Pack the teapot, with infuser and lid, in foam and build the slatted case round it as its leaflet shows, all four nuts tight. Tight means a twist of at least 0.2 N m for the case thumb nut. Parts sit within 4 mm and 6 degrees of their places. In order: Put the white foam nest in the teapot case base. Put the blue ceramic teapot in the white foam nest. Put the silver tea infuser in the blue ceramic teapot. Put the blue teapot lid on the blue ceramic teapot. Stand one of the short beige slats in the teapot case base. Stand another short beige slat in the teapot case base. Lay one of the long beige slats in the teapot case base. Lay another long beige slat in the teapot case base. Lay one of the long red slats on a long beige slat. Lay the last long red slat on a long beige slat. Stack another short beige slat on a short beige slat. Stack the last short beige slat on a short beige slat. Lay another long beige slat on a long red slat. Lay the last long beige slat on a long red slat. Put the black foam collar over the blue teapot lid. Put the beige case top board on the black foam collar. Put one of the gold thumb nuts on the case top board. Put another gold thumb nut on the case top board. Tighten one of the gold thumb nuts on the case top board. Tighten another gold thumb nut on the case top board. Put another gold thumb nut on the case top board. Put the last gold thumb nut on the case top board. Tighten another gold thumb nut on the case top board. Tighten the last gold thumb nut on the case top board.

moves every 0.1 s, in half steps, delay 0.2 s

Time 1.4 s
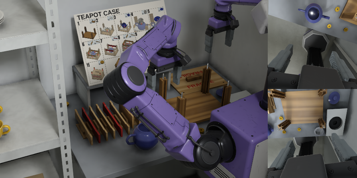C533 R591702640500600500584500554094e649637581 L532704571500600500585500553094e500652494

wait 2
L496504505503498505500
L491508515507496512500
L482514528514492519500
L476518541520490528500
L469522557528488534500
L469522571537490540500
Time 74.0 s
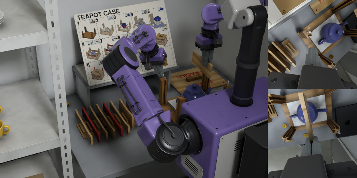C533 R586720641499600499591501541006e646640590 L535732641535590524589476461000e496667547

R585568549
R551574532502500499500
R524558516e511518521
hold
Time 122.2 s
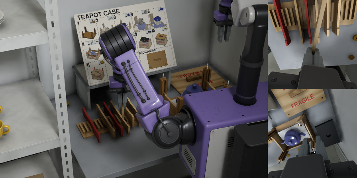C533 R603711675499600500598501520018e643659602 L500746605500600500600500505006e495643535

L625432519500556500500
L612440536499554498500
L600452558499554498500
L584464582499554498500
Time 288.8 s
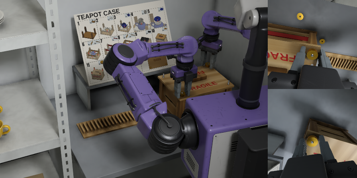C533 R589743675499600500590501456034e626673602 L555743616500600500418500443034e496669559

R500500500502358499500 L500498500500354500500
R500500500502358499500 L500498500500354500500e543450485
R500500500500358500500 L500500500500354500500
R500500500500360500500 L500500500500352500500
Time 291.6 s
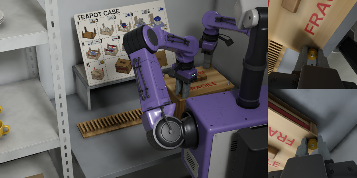C533 R590743677499600501554499584026e631674604 L555743617499600500551500414024e507656555

R495500489498642501500 L500500500499646498500e451556519
R495500489498642501500 L500500500499646498500
R494500487497642502500 L500500500501646497500
R493500488498642504500 L500500500501648497500e463558516
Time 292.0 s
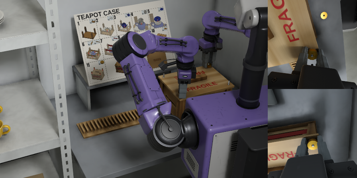C533 R590743676500600501597499523026e628673602 L555743616499600500476499403024e500663558

R491500494499642503500 L501500502501648497500
R491500496499642503500 L501500502501646497500e469560515
R491500496499642503500 L501500502502646499500
R491500496499642503500 L501500502502646499500e475560513
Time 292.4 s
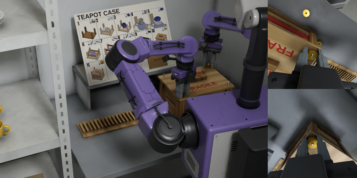C533 R590743675500600500586500450024e625672601 L555743616499600500414499449024e495672560

R491500496501642502500 L501500502502648499500
R491498496501642502500 L501500502499648498500
R491498496501634502500 L501500502499640498500e489556512
R491498496501600502500 L501500502499602498500
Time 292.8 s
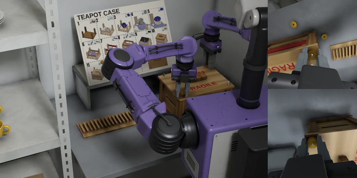C533 R590743675501600500537500407024e622672600 L554743616499600500401499515024e492678562

L501500502501560497500
hold
hold
hold
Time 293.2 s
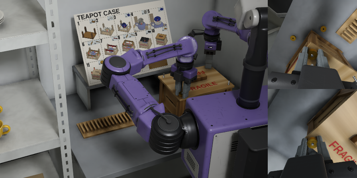C533 R589743675501600500477500403024e620672599 L554743616499600500429500570024e490685563

hold
R491498496501458502515 L503500501502456499514
R491498496501414502510 L503500501502412499510
R492498498501378502500e521496508 L503500501502374499500e512456493
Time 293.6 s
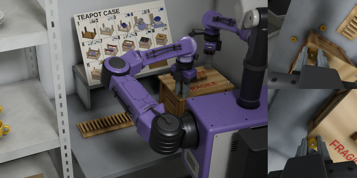C533 R589743675501600500475500403024e620672599 L554743616500600500430500572024e490685563

R499500498500364500500 L502500499499358498500
R503500501500360500500 L502500499499354498500
R503502501500358500500 L501500502500354500500e520448490
R500500500500358500500 L498500501500354500500
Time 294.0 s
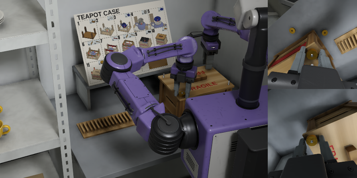C533 R588743674500600501534501406034e623672600 L555743616500600500402500517034e492678561

R499500498499358498500 L500500500500354500500
R500500500499358498500 L500500500500354500500e529448486
R502500499500358500500 L500498500500354500500
R501500502500358500500 L500498500500354500500
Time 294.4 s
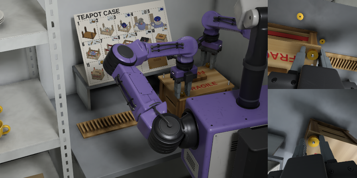C533 R589743675500600500590500456034e626672602 L555743616500600500418500443034e496669560

R501500502500358500500 L498498501500352500500e537448484
R500498500500358500500 L499498498500352500500
R500498500500358500500 L499498498500354500500
R497498499500358500500 L499500498500354500500e549452484
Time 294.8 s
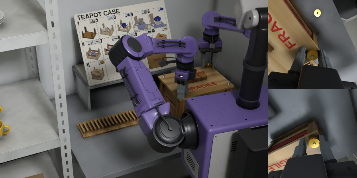C533 R590743675500600500595500530034e629674603 L555743617500600500482500402034e502661557

R497498499500358500500 L500500500500354500500
R500498500500358500500 L500500500500354500500
R500500500500358500500e525516510 L498498501500354500500
R500500500500358500500 L498498501500354500500
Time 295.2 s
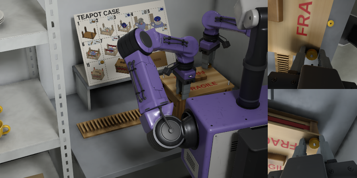C533 R589743676500600500549501587034e631675604 L555743617500600500557500418034e510654555

R500500500500358500500 L498498501500354500500e564468481
R500500500502358499500 L500498500500354500500
R500500500500360500500 L500498500500354500500
R500500500500358500500 L500500500500354500500
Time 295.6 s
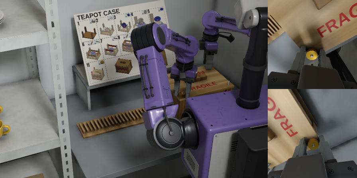C533 R589743676500600499475501597034e635678606 L555743617500600500598500482034e520648552

R500500500500366500500 L500500500500360500500
R502500499501400502500 L500500500502396499500
R500500500501448502466 L500498500502446499466
R500500500500518500500 L499498498500518500500e483502503
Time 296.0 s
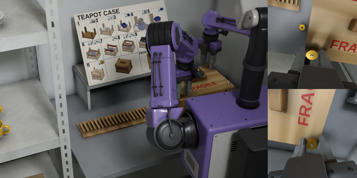C533 R588743676501600500416501554034e637680607 L555743617500600500583500556034e531645549

R497500499500576500500 L500500500500580500500
R497500499500616500500 L500498500500622500500
R497500499500636500500 L500498500500642500500
R497500499500642500500 L500500500500646500500
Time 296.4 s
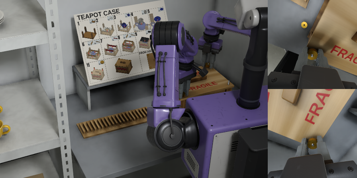C533 R589743676500600500415500553025e637679607 L555743617500600500582500558024e530645549

R498500497500644500500 L500500500500646500500e426532521
R498500497500644500500 L500500500500646500500
R498500497500644500500e489490493 L500498500500646500500
R500500496500644500500 L500498500500646500500
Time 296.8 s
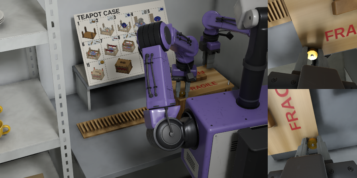C533 R589743677500600500481500598024e633676605 L555743617500600500597500476024e517650552

R499500494500642500500 L500498500500646500500
R499500494500642500500 L500498500500646500500e440550521
R497500492500642500500 L500498500500646500500
R497500492498644501500 L500498500499646498500
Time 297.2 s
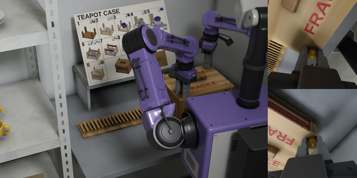C533 R590743677500600500554500584024e631675604 L555743617499600500552501414024e507656555

R497500492498644501500 L500500500499648498500e453558520
R496500490498644501500 L500500500500648500500
R496500490498644501500 L500498500500648500500
R495500489498644501500 L501500502500646500500e466558517
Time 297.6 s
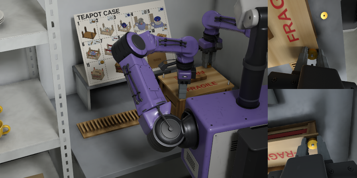C533 R590743676500600501597500524024e628674603 L555743616500600500476500403024e500664558

R494500490498642501500 L501500502500646500500
R494500490499642503500 L503500501500646500500
R492500491499642503500 L503500501502646499500e473560514
R490500492499644503500 L503500501501646497500
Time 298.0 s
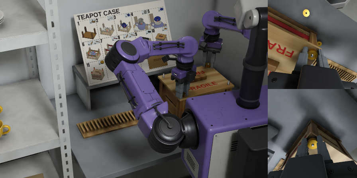C533 R590743676500600501587500450024e625673601 L555743616499600500414499449024e495672560

R490500492499644503500 L503500501501646497500
R490500492499644503500 L501498502499648498500e483558511
R489500493499636503500 L501498502499640498500
R490500495499600503500 L501498502499604498500
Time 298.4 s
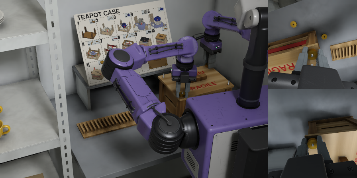C533 R590743675501600501529501404024e622672600 L554743616499600500403499524024e491681562

R490500495499560503500 L501498502501560497500
hold
hold
hold
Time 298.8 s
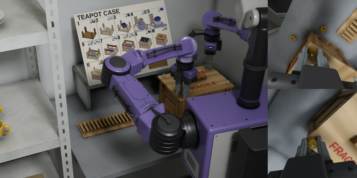C533 R589743675501600500477501403024e620672599 L554743616499600500429499570024e490685563

hold
R489500497499458503514 L500498500501456497515
R488500496499414503510 L500498500502412499510e507470496
R488500496499378503500 L500500500500374500500
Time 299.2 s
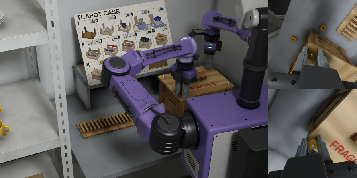C533 R589743675501600500475501403024e620672599 L554743616500600500430500572024e490685563

R488500496499362503500 L499502498500360500500
R488500496498358501500 L497500499500354500500e518450491
R490500495498356501500 L497500499502354499500
R491500494498356501500 L496498498502354499500
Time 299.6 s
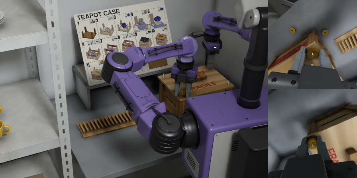C533 R590743675501600501534501406024e623672600 L555743617499600500402499518034e492678562

R499498498500358500500 L499500498502354499500e523448488
R503500501500358500500 L502500499500354500500
R503500501500358500500e528506511 L503500501500354500500
R503500501500358500500 L502498499500354500500
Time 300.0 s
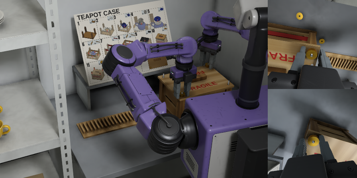C533 R589743674500600500590500456034e625672601 L554743616500600501418500443034e496670560

R502500499500358500500 L500498500500354500500
R500500500500358500500 L500498500499352498500e542450483
R499500498500358500500 L501498502500352500500
R500500500500358500500 L500498500500352500500
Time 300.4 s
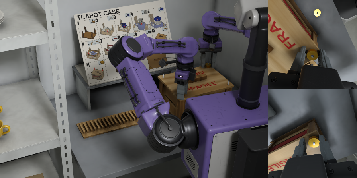C533 R589743675500600500595500530034e629674603 L555743616500600500482500402034e502661557

R500498500500358500500 L498498501500354500500e552454484
R500498500500358500500 L498498501500354500500
R500498500500358500500 L498500501500354500500
R500500500502358499500 L500500500500354500500
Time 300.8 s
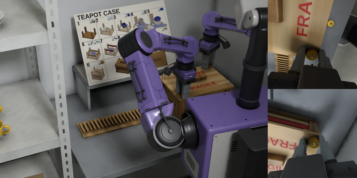C533 R590743676500600500548500587034e632675605 L555743617500600500557500418034e510654555

R500500500502360499500 L500500500500354500500e563466480
R500500500502360499500 L499498498500354500500
R500500500500358500500 L499498498500354500500
R500500500500358500500 L499498498500354500500
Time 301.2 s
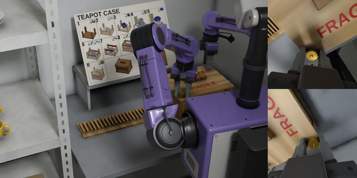C533 R589743676500600500475500597034e635677606 L555743617500600500598500483034e520648552

R500500500500364500500 L500500500500362500500
R501500502500400500500e513516506 L501500502500398500500
R500500500500448500466 L500500500500446500466
R500500500500518500500 L500500500500518500500e485502502
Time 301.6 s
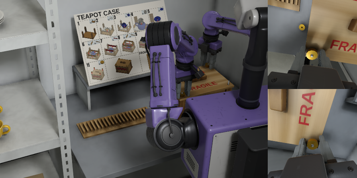C533 R588743676500600500416500554034e637679607 L555743617500600499583500556034e531645549

R500500500500578500500 L501500502502580499500
R497500499500618500500 L500500500502622499500
R497500499500636500500 L500500500502642499500
R499500498500642500500 L500500500500646500500
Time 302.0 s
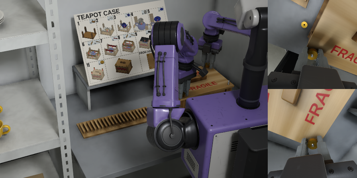C533 R588743676500600500420500560025e636679607 L555743617500600500587500550024e527646550

R499500498500644500500 L500500500500648500500e424532522
R501500497500644500500 L500498500500648500500
R500500496500644500500 L500498500500648500500
R501500494500644500500 L500498500499648498500
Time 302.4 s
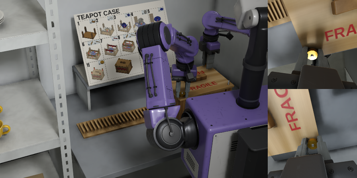C533 R589743677500600500482500598025e633676605 L555743617499600500597501475024e516650553

R500500493497644499500e486490492 L500500500499648498500e436550521
R499500491498644501500 L501500502499648498500
R499500491498644501500 L501500502499648498500
R497500492498644501500 L501500502502648499500e448556518
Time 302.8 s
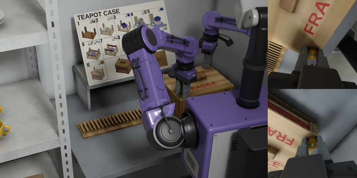C533 R590743677500600501547499588025e631675604 L555743617499600500558500419024e509654555

R496500490497644502500 L501500502502648499500
R496500490497644502500 L501500502502648499500
R496500490497644502500 L501500502501648497500e461560517
R496500490498644501500 L501500502501648497500
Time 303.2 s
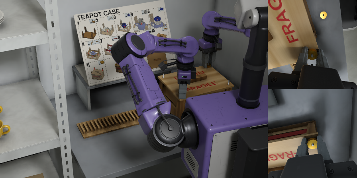C533 R590743676500600501598500522024e628673603 L555743616499600500473500404024e499664558

R495500492498644501500 L501500502501648497500
R495500492499644503500 L501500502502650499500e472560515
R493500493499644503500 L503500501502652499500
R493500493499644503500 L502500499502650499500
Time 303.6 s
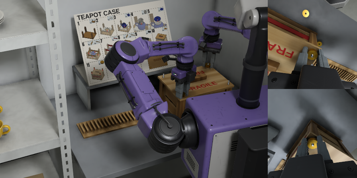C533 R590743676501600501586500448024e625673601 L555743616500600500413500450027e494673560

R493500493499638503500 L501500497500642500500e484556512
R491500494499602503500 L501500497500606500500
hold
hold
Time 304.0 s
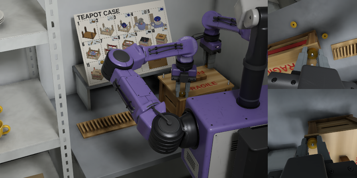C533 R589743675501600500527500404024e622673600 L555743617500600500403500526027e491681562

hold
hold
hold
R491500494501540502500 L499500498500540500500
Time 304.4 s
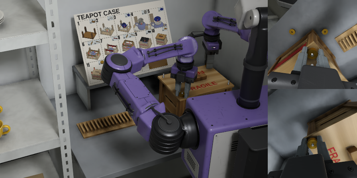C533 R589743675501600500510500401024e621673600 L555743617500600500410500543026e491682563

R491500494501572502500 L499500498500572500500
R491500494501574502500 L499500498500574500500
hold
hold
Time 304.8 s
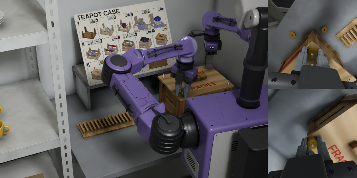C533 R589743675501600501484501401024e620672599 L555743617499600500424499565025e491685563

hold
L496500498499504498500
hold
hold
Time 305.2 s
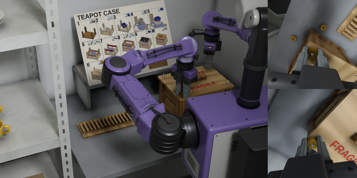C533 R589743675501600501475501403024e620672599 L555743617500600500430500571024e490685563

hold
R490498495498458501515
R490498495498416501510
R492498495500380500500
R497500499500366500500
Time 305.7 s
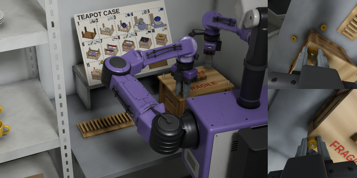C533 R588743675500600500483500401038e620672599 L555743617500600500430500571024e490685563

R500500500500362500500
R498500501500360500500
R498498501500360500500
R500498500500368500500
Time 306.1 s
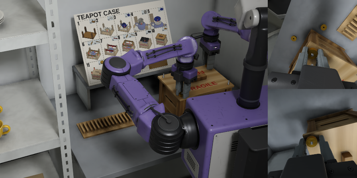C533 R589743675500600500551500414034e623673600 L555743617500600500430500572024e490686563

R499498498500402500500e520502509
R499498498500450500466
R499498498500522500500
R499500498500584500500
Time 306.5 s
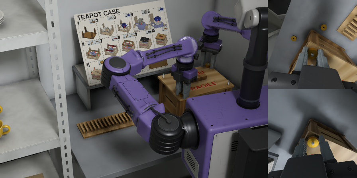C533 R589743675500600500593500463034e626673602 L555743617500600500430500572024e490686563

R497498499500626500500
R497498499500646500500
R499498498500652500500
R499498498500646500500
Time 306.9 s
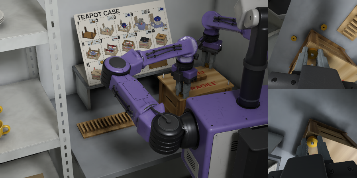C533 R589743675500600500572500430025e624673601 L555743617500600500430500572024e490686563

R501498497500610500500
R501498497500566500500
hold
hold
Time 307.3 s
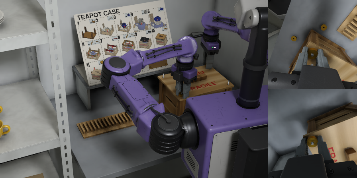C533 R588743675499600500509500400027e621672600 L555743617501600500430500572024e490686563

hold
hold
R500500496499528498500 L497500499501500502500
R500500496499552498500
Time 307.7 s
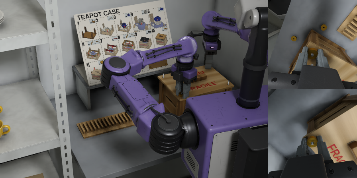C533 R588743675499600501501501400025e621672600 L555743617501600500430501572024e490686563

R500498496499554498500
hold
hold
hold
